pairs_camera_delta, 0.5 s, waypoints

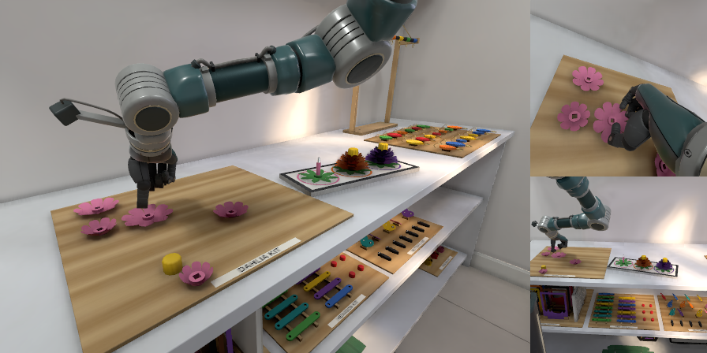R -226 48 514, -12 95 30, -30 -32 90, 17, tips 17 24 107, 17 70 107, 6 44 75, -10 40 66, -21 39 59. Base. Camera 261, -2 -94 -35

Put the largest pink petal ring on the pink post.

position x=+1 y=+31 z=+13 rotation rx=+0.0 ry=+0.2 rz=-0.1 grip=-1 thumb thumb_x=+0 thumb_y=-1 thumb_z=+0 middle middle_x=+0 middle_y=+0 middle_z=+0 ring ring_x=+0 ring_y=+1 ring_z=-1 little little_x=+0 little_y=+0 little_z=+0 | base forward=+0 left=+0 turn_left=+0.0
